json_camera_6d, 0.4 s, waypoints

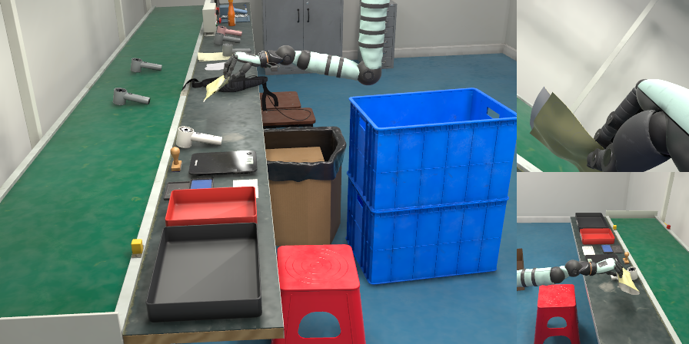R -117 -364 2236, -69 69 22, -71 -59 -37, 0, tips 15 34 125, 20 48 125, 5 49 126, -11 47 122, -28 48 109. Base. Camera 792, -4 -91 -42
{"arm": {"position": [-0.117, -0.364, 2.236], "rotation": [0.132, 0.412, -0.902, -0.715, -0.591, -0.374], "gripper": 0.000, "thumb": [0.015, 0.034, 0.125], "index": [0.020, 0.048, 0.125], "middle": [0.005, 0.049, 0.126], "ring": [-0.011, 0.047, 0.122], "little": [-0.028, 0.048, 0.109]}, "base": [0.000, 0.000, 0.000]}

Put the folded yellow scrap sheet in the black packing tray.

{"arm": {"position": [-0.117, -0.364, 2.235], "rotation": [0.131, 0.411, -0.902, -0.715, -0.591, -0.374], "gripper": 0.000, "thumb": [0.016, 0.051, 0.120], "index": [0.020, 0.040, 0.121], "middle": [0.005, 0.045, 0.124], "ring": [-0.011, 0.047, 0.122], "little": [-0.028, 0.048, 0.109]}, "base": [0.001, 0.056, 0.000]}
